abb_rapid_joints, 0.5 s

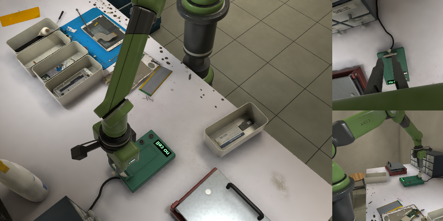R joints -25 60 64 -20 55 14, 526 231 862, 17 0 -99, 0 -100 0, 21. Camera 590 506 1533, -33 -40 -85, -75 66 -2
MoveAbsJ [-25.5,59.9,64.1,-20.5,55.3,14.2], vmax, fine, tool0;
g_MoveTo 21.5;

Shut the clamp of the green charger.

MoveAbsJ [-23.8,67.0,56.0,-20.4,56.0,12.2], vmax, fine, tool0;
